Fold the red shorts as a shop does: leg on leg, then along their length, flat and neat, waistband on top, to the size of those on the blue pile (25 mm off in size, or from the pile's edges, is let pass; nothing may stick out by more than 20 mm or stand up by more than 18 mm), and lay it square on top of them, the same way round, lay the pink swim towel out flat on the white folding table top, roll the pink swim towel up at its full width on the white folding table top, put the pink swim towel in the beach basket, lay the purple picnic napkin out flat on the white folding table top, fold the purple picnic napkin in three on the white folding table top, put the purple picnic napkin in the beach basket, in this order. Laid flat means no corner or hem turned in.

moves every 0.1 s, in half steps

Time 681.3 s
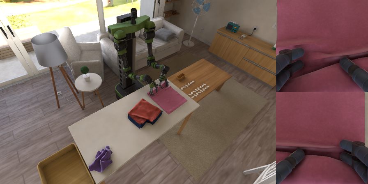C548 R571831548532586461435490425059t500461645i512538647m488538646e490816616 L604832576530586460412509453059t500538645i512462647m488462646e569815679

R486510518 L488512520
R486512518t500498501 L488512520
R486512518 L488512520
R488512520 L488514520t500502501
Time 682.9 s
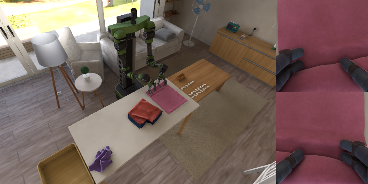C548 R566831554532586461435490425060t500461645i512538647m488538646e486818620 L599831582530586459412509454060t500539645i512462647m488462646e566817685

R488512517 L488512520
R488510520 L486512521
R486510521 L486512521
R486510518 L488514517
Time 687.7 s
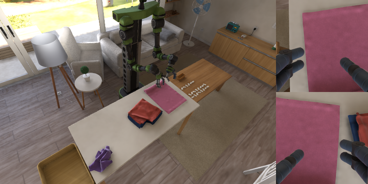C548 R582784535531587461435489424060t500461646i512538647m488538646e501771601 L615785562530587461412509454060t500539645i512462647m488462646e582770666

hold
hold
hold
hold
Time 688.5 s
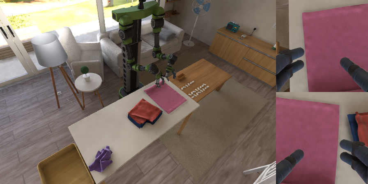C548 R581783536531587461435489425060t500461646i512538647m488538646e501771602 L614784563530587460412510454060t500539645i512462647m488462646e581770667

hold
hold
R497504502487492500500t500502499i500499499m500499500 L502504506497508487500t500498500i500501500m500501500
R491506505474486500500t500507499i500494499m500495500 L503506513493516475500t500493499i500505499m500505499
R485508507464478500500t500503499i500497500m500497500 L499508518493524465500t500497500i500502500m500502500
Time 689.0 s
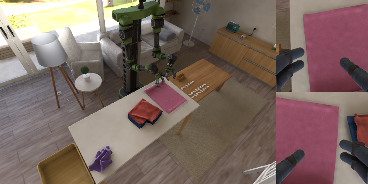C548 R580784536532585458438485423057t500463645i512536646m488537646e499771603 L614784564533584458411514457057t500537645i512463646m488463646e580771668

R485506507462476500500t500509499i500493500m500492500 L500508520492526461500t500491499i500507500m500507500
R486508508461474503500t500498500i500502500m500501500 L500510520493528459500t500502501i500499501m500499501
R488510507461474503500i500502500 L501512517493528459500
R488512507460474504500t500495501 L501512517495528461500i500497500
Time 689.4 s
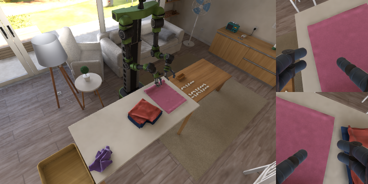C548 R578784537539574445449468420051t500465645i512534646m488534646e493772610 L614785567544574449410532469052t500535646i512466647m488466647e576772676

R485512507461474505500 L501512517496526462500
R485512507461474505500 L499512518497526464500
R486512508464474506500 L499512518497526464500
R488512507465474504500 L501512517497528464500
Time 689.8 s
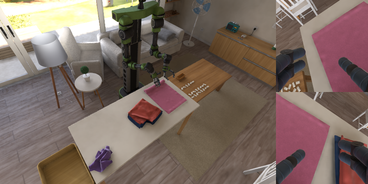C548 R575785538546562437461450423055t500463646i512535646m488536646e487773616 L613786570550562440415550481055t500537646i512464647m488465647e573773683

R488512507467474506500 L501512517498528466500
R488512507465474507500 L501512517498528466500
R488512507466476509500 L500512516498528466500
R489512509466474509500 L501514517500528464500
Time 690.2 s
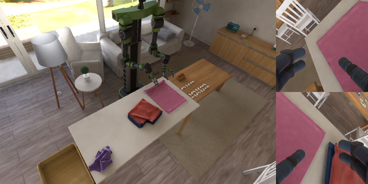C548 R573786539553553433472436428055t500463646i512535646m488536646e481773621 L613787572551553432423564492055t500537646i512464647m488465647e570773690

R489512509466474509500 L500514516500528464500
R488514507466474509500 L501514517501528463500
R489512506466472509500 L500514516501530463500
R488514507466472512500 L501512514503530465500
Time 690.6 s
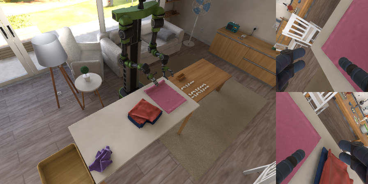C548 R570788540561541433487421440055t500463646i512535646m488536646e476772626 L612788574549541423440580504055t500537646i512464647m488465647e568772696

R489512509466472512500 L501514514503530465500
R489514509467472513500 L501512514503530465500
R491512507467472513500 L502514516504530463500
R491514507467472513500 L501514514504530463500
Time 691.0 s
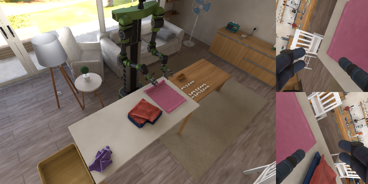C548 R568789541570533436502411455055t500463646i512535646m488536646e472771630 L612789577543533416459590514055t500537646i512464647m488465647e565771701

R491512507467472513500 L501514514506532465500
R491514507468470515500 L500516516507532464500
R491514507467470516500 L501514514507532464500
R491514507467470516500 L500516516507532464500
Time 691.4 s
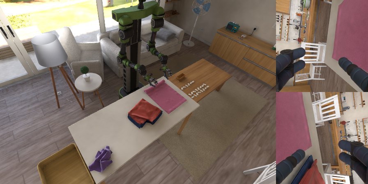C548 R566790543577527443514405474055t500463646i512535646m488536646e470770633 L611791579533528410481596523055t500537646i512464647m488465647e563771705

R492514509467470516500 L500514513507532464500
R492514509467470516500 L500514513508532465500
R492514509468470518500 L500514513510532464500
R492514509466470519500 L501514514510532464500
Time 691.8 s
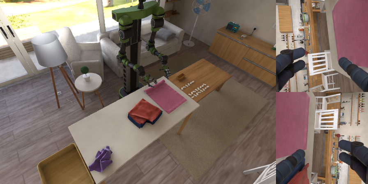C548 R564792544584525452526403495055t500463646i512535646m488536646e469769636 L610792581522526406505596528055t500537646i512464647m488465647e561770707

R492514506468470520500 L501514514510532464500
R493514508469470519500 L500514513510530464500
R493512508471472518500 L500514513510530467500
R495514509471472518500 L499514511511528469500
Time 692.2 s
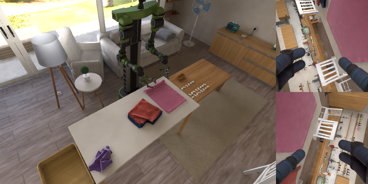C548 R563794546589526462535408517055t500463646i512535646m488536646e469769638 L609794583511528405529591530055t500537646i512464647m488465647e560769708

R495512509471474518500 L499514511509528470500
R495514509474474518500 L499514511511528469500
R495514509474474518500 L499514511511528469500
R496514511474474518500 L499514511512526470500
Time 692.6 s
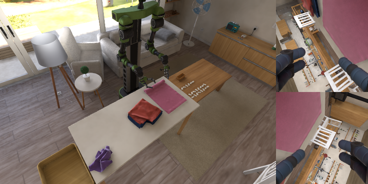C548 R561795547591530472539416537055t500463646i512535646m488536646e468768640 L608796585501532405550582529055t500537646i512464647m488465647e559769709

R496514511474474518500 L499514511512526470500
R497514512474474518500 L499514511512526470500
R496514511473474521500 L496514511512528470500
R499514511473474521500 L496514511512528470500
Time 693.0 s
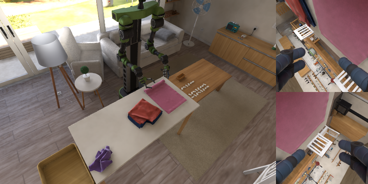C548 R560797549591536480540427555055t500463646i512535646m488536646e468768641 L606797586494539408567570525055t500537646i512464647m488465647e558769710

R497514510475476520500 L495514509512526470500
R501510507483482514500 L498512507508520478500
hold
L504506502502504496500
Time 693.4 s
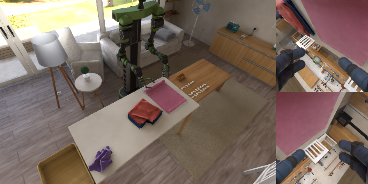C548 R559799550590542486539437567055t500463646i512535646m488536646e468768641 L605799588488545411578559520055t500537646i512464647m488465647e558769710

hold
hold
hold
R504508505491492507500 L502508503505508491500
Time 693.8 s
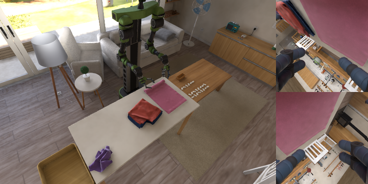C548 R559799550590542486539437567055t500463646i512535646m488536646e468768641 L605799588488545411579559520055t500537646i512464647m488465647e558769710

R502510509483484514500 L499510506508518481500
R499514511476476519500 L496514508512524473500
R499514511473474521500 L496514508515526470500
R498516514475474523500 L495516509515528468500
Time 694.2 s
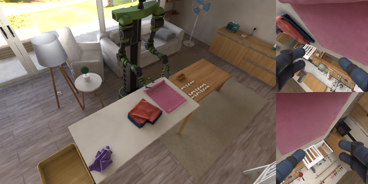C548 R558800552587549492536451579055t500463646i512535646m488536646e468768641 L603801589485553416588545513055t500537646i512464647m488465647e558769711

R500514516473474524500 L496516508515528468500
R501516514473474524500 L495516509515528468500
R501516514475474523500 L495516509516526469500
R500516513475474523500 L493514508516526469500
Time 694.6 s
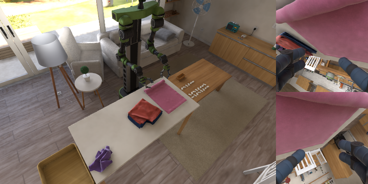C548 R557802554581559496528467590055t500463646i512535646m488536646e466768641 L602803590483563424596528502055t500537646i512464647m488465647e559769711

R501514514475474523500 L493514508515526468500
R501516514473474524500 L493516508515528468500
R502516516473474524500 L492516506515528468500
R502516516473474524500 L492516506515526468500
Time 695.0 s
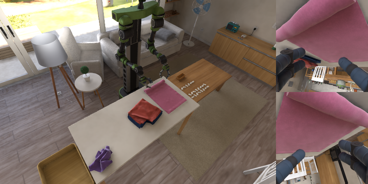C548 R556805556573568498518485597055t500463646i512535646m488536646e465767641 L600805592485572432599510488055t500537646i512464647m488465647e560768712

R502516516473474524500 L492516506517526466500
R504516518473474524500 L492518506518526468500
R502516519473476524500 L491516505518526468500
R502516519471476525500 L491516505518526468500
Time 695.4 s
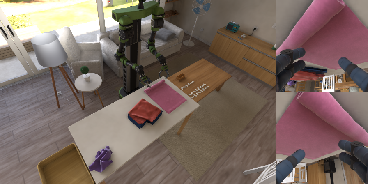C548 R555807559564577496505501600055t500463646i512535646m488536646e462767640 L598807593490580441596494475055t500537646i512464647m488465647e562768713

R502518519471476525500 L489516506517526466500
R502518519471474525500 L489518506517526466500
R503518520473474524500 L489518506517526466500
R503518520474474525500 L489518506517524466500
